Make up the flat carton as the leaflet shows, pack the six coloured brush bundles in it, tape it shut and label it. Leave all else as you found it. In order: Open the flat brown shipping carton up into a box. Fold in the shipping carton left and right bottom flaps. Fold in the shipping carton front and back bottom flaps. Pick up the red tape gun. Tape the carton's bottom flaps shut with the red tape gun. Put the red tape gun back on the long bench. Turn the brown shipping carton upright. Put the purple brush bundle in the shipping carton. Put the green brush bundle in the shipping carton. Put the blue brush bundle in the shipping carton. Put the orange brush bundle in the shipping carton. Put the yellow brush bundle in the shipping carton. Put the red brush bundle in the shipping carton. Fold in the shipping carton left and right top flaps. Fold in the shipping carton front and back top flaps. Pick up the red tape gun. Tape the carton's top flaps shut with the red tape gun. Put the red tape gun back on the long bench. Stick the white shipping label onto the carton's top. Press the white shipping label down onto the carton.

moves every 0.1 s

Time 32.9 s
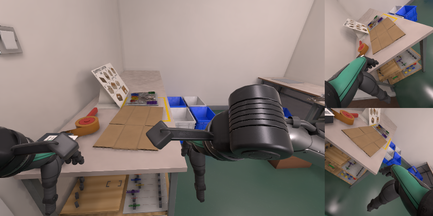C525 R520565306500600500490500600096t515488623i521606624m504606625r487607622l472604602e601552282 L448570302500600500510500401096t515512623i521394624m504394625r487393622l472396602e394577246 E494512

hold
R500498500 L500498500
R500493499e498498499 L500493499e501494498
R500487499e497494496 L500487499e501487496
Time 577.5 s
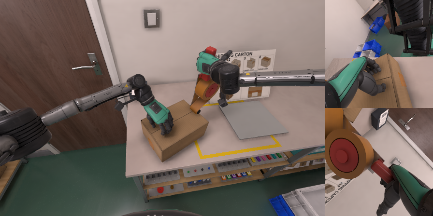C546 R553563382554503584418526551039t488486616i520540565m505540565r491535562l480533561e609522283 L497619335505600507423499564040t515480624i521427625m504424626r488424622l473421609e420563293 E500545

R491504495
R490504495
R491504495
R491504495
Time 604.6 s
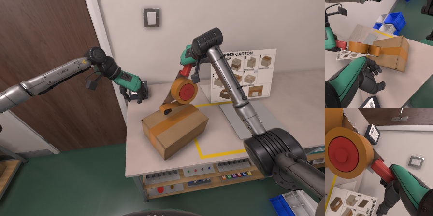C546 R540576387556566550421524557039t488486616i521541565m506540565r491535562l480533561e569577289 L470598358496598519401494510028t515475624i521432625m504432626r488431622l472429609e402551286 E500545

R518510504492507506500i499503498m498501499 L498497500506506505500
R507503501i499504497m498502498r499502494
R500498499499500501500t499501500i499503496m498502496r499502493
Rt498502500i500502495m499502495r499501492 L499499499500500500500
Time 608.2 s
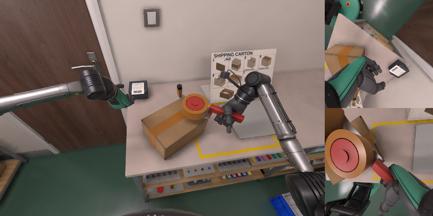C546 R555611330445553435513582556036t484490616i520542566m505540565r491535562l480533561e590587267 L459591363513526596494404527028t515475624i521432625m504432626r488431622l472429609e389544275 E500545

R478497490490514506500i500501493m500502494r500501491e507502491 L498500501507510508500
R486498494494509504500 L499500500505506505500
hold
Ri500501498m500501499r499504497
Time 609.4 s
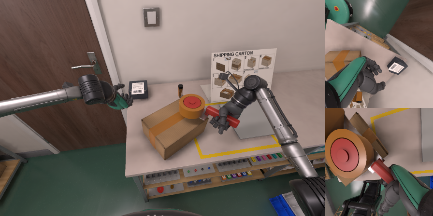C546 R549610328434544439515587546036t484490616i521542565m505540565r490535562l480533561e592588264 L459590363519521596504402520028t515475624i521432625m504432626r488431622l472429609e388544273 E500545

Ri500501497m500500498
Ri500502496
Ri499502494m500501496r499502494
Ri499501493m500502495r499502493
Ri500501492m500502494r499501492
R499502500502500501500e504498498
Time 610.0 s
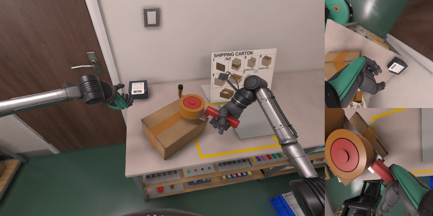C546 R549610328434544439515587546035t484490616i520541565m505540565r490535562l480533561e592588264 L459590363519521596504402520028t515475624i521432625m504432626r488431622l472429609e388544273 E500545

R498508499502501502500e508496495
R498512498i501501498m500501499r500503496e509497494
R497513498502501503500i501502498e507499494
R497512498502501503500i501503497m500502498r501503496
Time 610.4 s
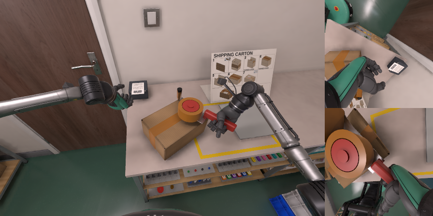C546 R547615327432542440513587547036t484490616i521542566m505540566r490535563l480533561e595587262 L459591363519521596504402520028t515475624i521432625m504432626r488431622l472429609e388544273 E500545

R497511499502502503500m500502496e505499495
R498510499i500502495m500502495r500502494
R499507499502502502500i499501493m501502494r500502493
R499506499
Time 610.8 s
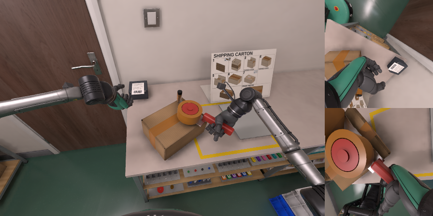C546 R546619327430541442512588547036t484490616i520542565m506540565r491535562l480533561e596587260 L459591363519521596504402520028t515475624i521432625m504432626r488431622l472429609e388544273 E500545

R499504500
R500504500501500501500
R500503500i501501498m499500499r499503496
R500502500i501501497r498503496
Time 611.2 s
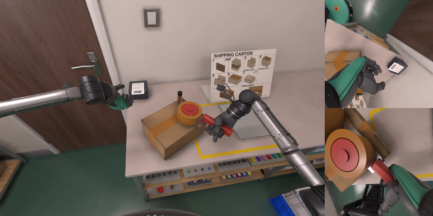C546 R546621327430540442512588546036t484490616i521542566m506540565r491535562l480533561e595588260 L459591363519521596504402520028t515475624i521432625m504432626r488431622l472429609e388544273 E500545

R500501500i501502496m498501498r498502495
Ri501502494m499502496r498502494
Ri500501493m499503495r499502493
Rm500502494r500501492
hold
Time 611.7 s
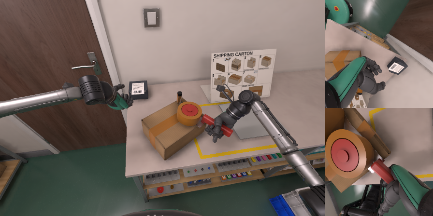C546 R546622327430541442512588547036t484490616i521541565m504540565r490535562l480533561e595588260 L459591363519521596504402520028t515475624i521432625m504432626r488431622l472429609e388544273 E500545

hold
R500499500500500500500t501499500i500500503m501500500r500503497
Rt507493500i500503524m501501512r500502502l501501498
Rt516484497i502537550m500520539r499509528l501501514
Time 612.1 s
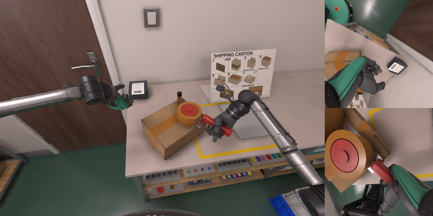C546 R546622327430540441512588546037t485488616i520540571m505540568r490535563l480533561e595587261 L459591363519521596504402520028t515475624i521432625m504432626r488431622l472429609e388544273 E500545

Rt524478493i504576543m499559549r496542551l496524540
Rt523482492i502579519m499587529r496585541l491568538
Ri498552495r496582517l489588509
Rt508495496i497524490m500538492r501552494l492566487
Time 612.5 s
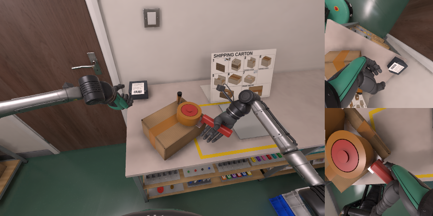C546 R546622327430540442512588546096t512466609i523620613m504618613r486608615l471593605e595588260 L459591363519521596504402520028t515475624i521432625m504432626r488431622l472429609e388544273 E500545

Rt503498497m500512494r502517493l498531480
Rm500504498r502510494l500509490
R503500501
R507499505501500499500r500505497l500502497
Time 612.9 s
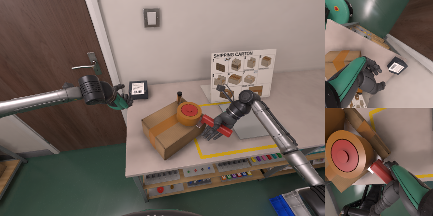C546 R547622327430540442512588547096t515464606i521630608m504630608r488629605l469624584e595587260 L459591363519521596504402520028t515475624i521432625m504432626r488431622l472429609e388544273 E500545

R511498509502500498500l500501499
R513497511502500498500
R514494512502500498500
R514492513
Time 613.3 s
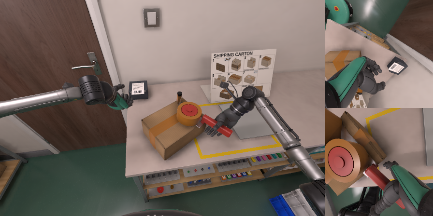C546 R552621332431544443514586549096t515464606i521630607m504630608r488631604l469625583e596585263 L459591363519521596504402520028t515475624i521432625m504432626r488431622l472429609e388544273 E500545

R515489514502500498500
R516488514502500498500
R514489511
R507494505501500499500
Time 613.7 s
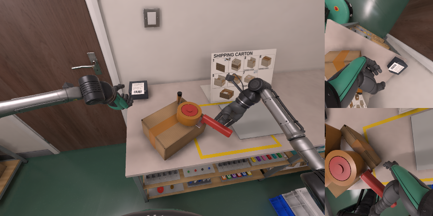C546 R558616337432546444516585551096t515464606i521630607m504630608r488631604l469625583e597582268 L459591363519521596504402520028t515475624i521432625m504432626r488431622l472429609e388544273 E500545

R502498501
hold
hold
R500490500504500495500
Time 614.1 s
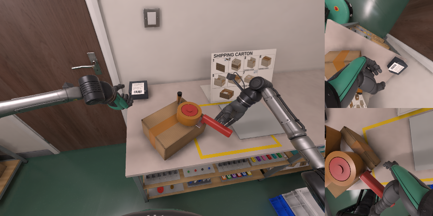C546 R559616338432548444517584551096t515464606i521630607m504630608r488631604l469625583e597582268 L459591363519521596504402520028t515475624i521432625m504432626r488431622l472429609e388544273 E500545

R499481500508500491500
R499477500510500488500
R499479500509500488500e514489497
R498481501509500489500e517485499
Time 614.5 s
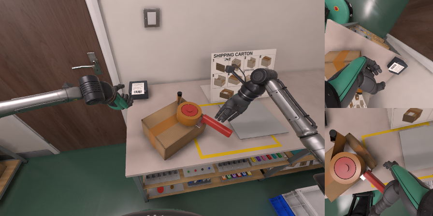C546 R559608338442566452530572562096t515464606i521630607m504630608r488631604l469625583e602579266 L459591363519521596504402520028t515475624i521432625m504432626r488431622l472429609e388544274 E500545

R498483502510500489500
R495485502510500489500
R491484503510500489500
R487485503510500488500
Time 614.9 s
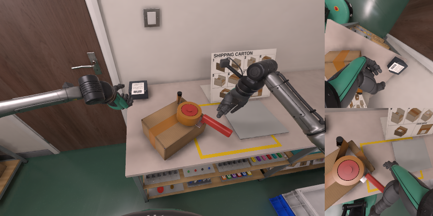C546 R557601340454581463541556572096t515464606i521630607m504630608r488631604l469625583e605575266 L459590363519521596504402520028t515475624i521432625m504432626r488431622l472429609e388544273 E500545

R484487503509500488500
R483490503509500489500
R482492504510500489500
R482495506510500488500
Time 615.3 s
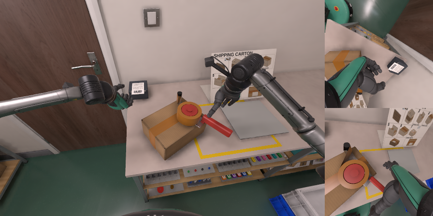C546 R550598342468592476549538578096t515464606i521630607m504630608r488631604l469625583e603575270 L459590363519521596504402520028t515475624i521432625m504432626r488431622l472429609e388544273 E500545

R481498508509500488500
R478499510509500489500
R476499510510500489500
R476499510510500488500
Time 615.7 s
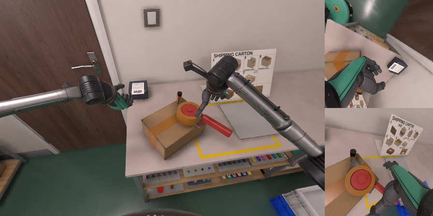C546 R542598346485598489554518582096t515464606i521630607m504630608r488631604l469625583e597575276 L459590363519521596504402520028t515475624i521432625m504432626r488431622l472429609e388544273 E500545

R477500510510500489500
R480502510509500490500
R484506509507500492500
R486513508506500493500
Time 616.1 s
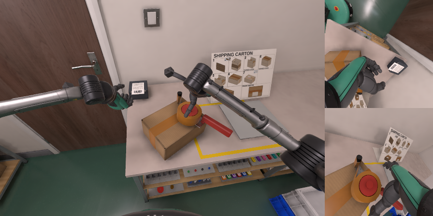C546 R534600351498600500556501583096t515464606i521630607m504630608r488631604l469625583e589575282 L459590363519521596504402520028t515475624i521432625m504432626r488431622l472429609e388544273 E500545

R488518507506500494500
R492514504
hold
hold
hold
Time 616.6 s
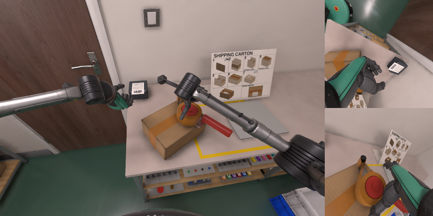C546 R532604352502600504556495583096t515464606i521630607m504630608r488631604l469625583e586576282 L459590363519521596504402520028t515475624i521432625m504432626r488431622l472429609e388544273 E500545

hold
R501505500t500502503i500495504m500497503r500497503l501498503
R501510500t500504505i500493505m500495504r500495505l502496505
R501512500i500493505m500495504r500495504e502501498
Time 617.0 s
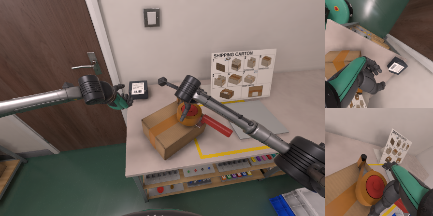C546 R532607352502600504556495583096t515467610i521625611m504627611r488628608l470622587e586577282 L459590363519521596504402520028t515475624i521432625m504432626r488431622l472429609e388544273 E500545

R501512499499500500500t500503503m500495504r500495504l501496504
R501511499t500503502
R501511500t500502501m500501500
R500511501500500501500t500506503i500496502m500499500
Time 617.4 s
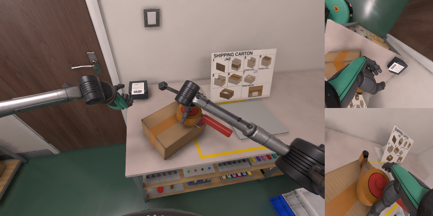C546 R532612352502600503556496583096t515470612i521622613m504624614r488624611l471619590e586578281 L459590363519521596504402520028t515475624i521432625m504432626r488431622l472429609e388544273 E500545

R500511500t500499500i500500501m500499500l500501500
R500506500t500503502i500499501m500498501
Rr500495504l501496504
Rt500504503i500498501m500498502r500494505l501494505
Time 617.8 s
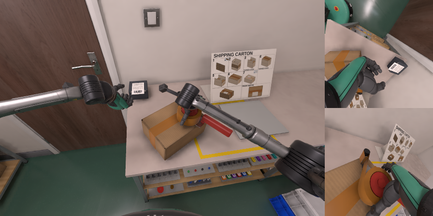C546 R532614353501600503556497583096t515471613i521621614m504622614r488621613l471618592e586579280 L459590363519521596504402520028t515475624i521432625m504432626r488431622l472429609e388544274 E500545

Rt501500500i500501499m500500501r500501499l500501500
Rt500497499i500498502m500499502r500498501l500500501
R500501500t500497498i500496503m500496504r500494504l500497503
Rm500495504r500495504l501497503
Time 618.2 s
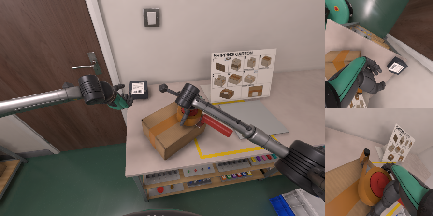C546 R532614352502600503556497583096t515469612i521618617m504620618r488617616l472615594e586579280 L459590363519521596504402520028t515475624i521432625m504432626r488431622l472429609e388544273 E500545

Ri500495504m500494504r500495503l500496503
Ri500495503m500494503r500494503l500496504
Ri500495503m500494503
Ri500493504m500494503r500495503l500495504
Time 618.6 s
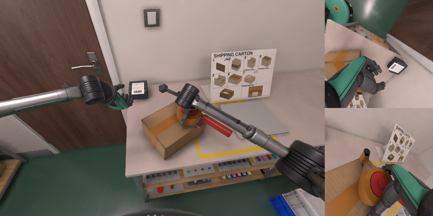C546 R532614353502600503556496583096t515469612i521613620m504612622r488610619l472610598e586579280 L459590363519521596504402520028t515475624i521432625m504432626r488431622l472429609e388544273 E500545

Ri501500500m500495503r500496502l500495503
Rm500496503r500496502l500496503
Rm500496502r500495501l500495503
Rm500495501l500497502
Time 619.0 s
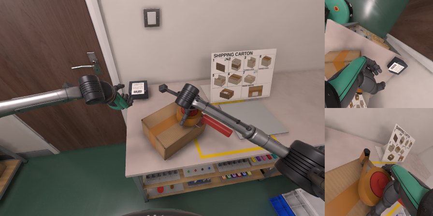C546 R532614352502600503556496583096t515469612i522614620m504607625r488605622l472604602e586579280 L459590363519521596504402520028t515475624i521432625m504432626r488431622l472429609e388544273 E500545

Rm500494500r499495500l500497502
Rr499495500
Rm500494500r500495500
Rt500506504i499496502m500497501r500502500
Rt501521510i499487504m500493501
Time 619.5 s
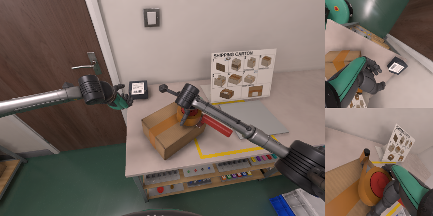C546 R532614352502600503556496583096t515472614i521612620m504602625r487601622l472602603e586579280 L459590363519521596504402520028t515475624i521432625m504432626r488431622l472429609e388544273 E500545

Rt502534512i499479505m500488501
Rt502535510i499478505m500485501
Rt502530507i499476506m500479500r500499500l500499501
Rt501529505i499476506r500497500l501497501
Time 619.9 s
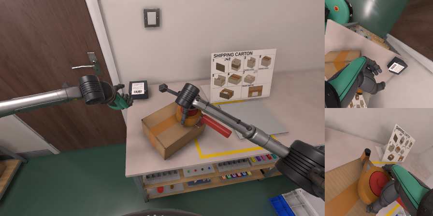C546 R532614352501600503555497583096t516485621i521609621m504602626r487603622l472601604e587579280 L459590363519521596504402520028t515475624i521432625m504432626r488431622l472429609e388544274 E500545

R501500501t499529504i499475506
R501498501t499529504
R501496501
R500494501t496526503i499473506
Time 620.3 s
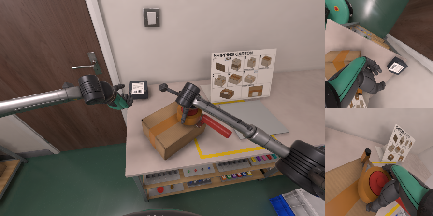C546 R533613352501600503556497583096t518487622i521611621m503603626r487600621l472599605e587578280 L459591363519521596504402520028t515475624i521432625m504432626r488431622l472429609e388544273 E500545

R500492501
R500491500t494525503i499471506m502478499
R500492500
R500492500t493524503i500470507
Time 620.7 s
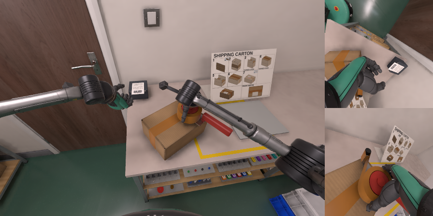C546 R532611353501600503556497583096t517487622i522612620m504605625r487600621l472599604e587578281 L459590363519521596504402520028t515475624i521432625m504432626r488431622l472429609e388544273 E500545

R500494500t493524503i499471507m501476500
Rt493523503
R500498499i498468507m501475500
hold
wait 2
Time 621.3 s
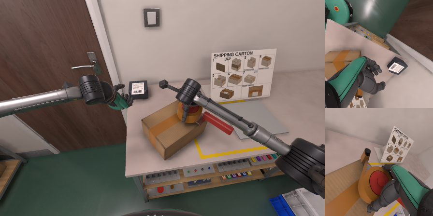C546 R533610352501600503556497583096t515486622i523613620m504605625r487600621l472599604e587578281 L459590363519521596504402520028t515475624i521432625m504432626r488431622l472429609e388544273 E500545

B501499505
Rt496524503i498466507m502474500 B505496519
B510492537
B514489551
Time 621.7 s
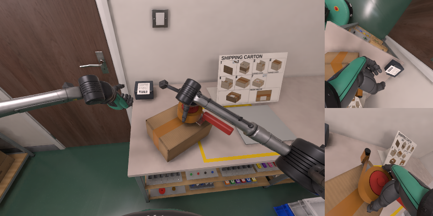C546 R533609353501600503556496583096t515486622i523613620m505605625r487600622l472599604e587578279 L459590363519520596504402520028t515475624i521432625m504432626r488431622l472429609e388544276 E500545

Rt497524503i498468507m501474500 B515488556
B514488552
B510491540
Rt497524503i497467507 B505495522
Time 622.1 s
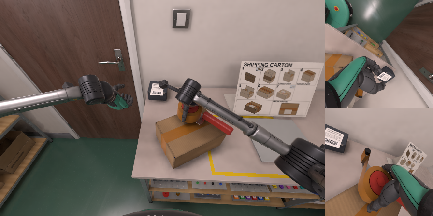C546 R532610352501600503556497583096t515486622i523613620m505605625r487600621l473599604e586578279 L459591363519521596504402520028t515475624i521432625m504432626r488431622l472429609e387544273 E500545

hold
hold
hold
Rt497524503i498466507
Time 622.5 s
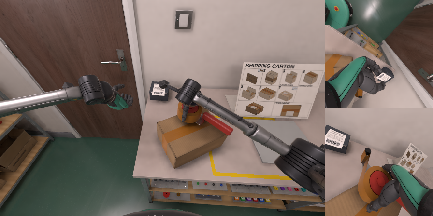C546 R533610353502600503556496583096t516486622i522613620m505605626r487600621l473599604e587578281 L459590363519521596504402520028t515475624i521432625m504432626r488431622l472429609e388544274 E500545

hold
hold
hold
hold
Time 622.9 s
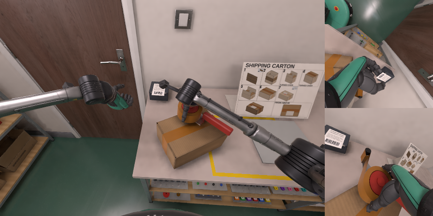C546 R533610352501600503556497583096t516486622i522613620m505605626r487600622l473599604e587578281 L459590363519521596504402520028t515475624i521432625m504432626r488431622l472429609e388544273 E500545

R504496509500496500500 L510501505501499500500t500504500i500495500m500496500r500496500l500496500
R507494519500491501500 L521503511502498500500t500505500i500494500m500495500r500495500l500495500
R510493525500489501500 L527504514503497499500
R510493524500489501500 L527504514i500498500
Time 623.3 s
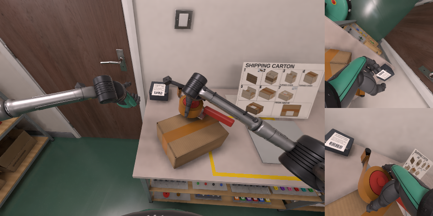C546 R535608360500600503545498589096t516486622i522613620m505605626r487600622l473599604e588576281 L467592367516518597503402518038t515480624i521426625m504427626r488426622l472424609e393547279 E500545

R510493524501489501500 L524504513502498500500r500499500
R508494523501489501500 L522504511503497500500
R508495524501489501500 L520505510503497499500
R509496525501489501500 L519505509503498499500
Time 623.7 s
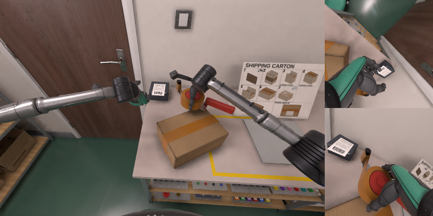C546 R539607370498600503530498595096t516486622i522613620m505605626r487600622l473599604e590572283 L476594373513514598502401514038t515480624i521426626m504427626r488426622l472424609e402551287 E500545

R510497524500489500500 L518505509502498500500
R509497524500490500500 L518505508502498500500e518503512
R508497524501490500500e499490507 L517506508
R509499524501490500500 L515506509502499500500
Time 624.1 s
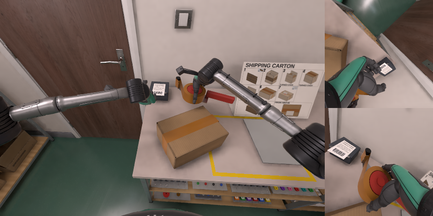C546 R542607380498600502515498599096t516486622i522613620m505605626r487600622l473599604e590569285 L483596377511512599502401512038t515480624i521426626m504427626r488426622l472424609e410553291 E500545

R510498525501489500500 L514507508502498500500
R510500524501489500500 L514507508502498499500
R510501524501490500500 L514506508502498499500
R510502524501490500500 L513506508502498500500
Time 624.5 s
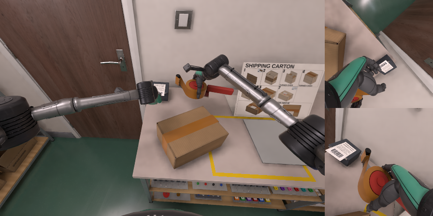C546 R546608391497600502500498600096t516486622i522613620m505605626r487600622l473599604e587566289 L489599381507509599500400509038t515480624i521426626m504427626r488426622l472424609e417555294 E500545

R510503525501490500500 L512508506
R509503523501490500500t496524503i498465507 L510507505502499500500
R506501514 L506504503
R502499505501498500500
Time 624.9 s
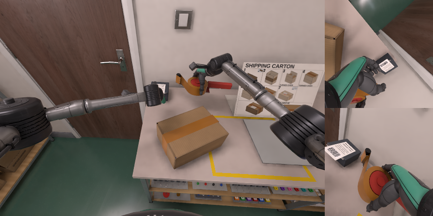C546 R550610399497600502489498599096t516486622i522612620m505605626r487600622l473599604e582563293 L492602383506507600501400507038t515480624i521426626m504427626r488426622l472424609e423557295 E500545

hold
hold
hold
hold
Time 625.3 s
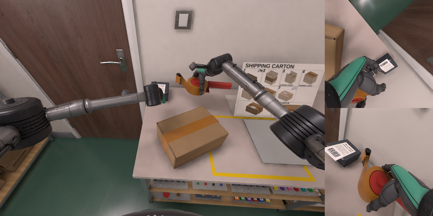C546 R549609399497600502489497599096t516486622i522612620m505605626r487600622l473599604e582563293 L492602383506507600501400507038t515480624i521426626m504427626r488426622l472424609e423557296 E500545

R500502499e500504500 L500503500e501508499
R499509499e496516500 L501510500e501525496
R499518499e493529499 L501519499e502540493
R499524499499500500500e492535499 L500525499e502546492
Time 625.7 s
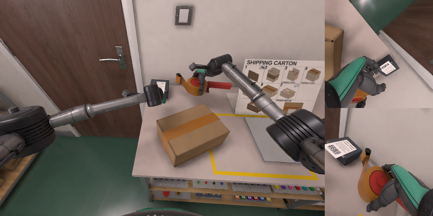C547 R549611398497600502489498599096t516486622i522612620m505605626r487600622l473599604e580564292 L492603382506507600500400507038t515480624i521426626m504427626r488426622l472424609e423562293 E500545

R500525500e493535500 L499526500500500500500e502542494
R500522500e495533500 L500523500e500533499
R500518500e496532500 L500519499e498525503
R500513499e497531500 L500514499e497520505
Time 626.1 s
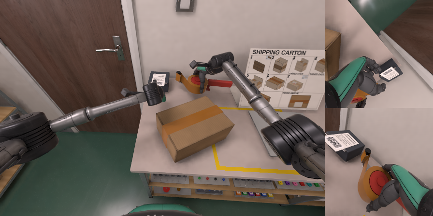C548 R550611395497600501489498599096t516486622i522612620m505605626r487600622l473599604e578568289 L492603379506507600501400507038t515480624i521426626m504427626r488426622l472424609e423566289 E500545

R500505499501500500500e497524500 Le497514505
hold
R499495500
hold
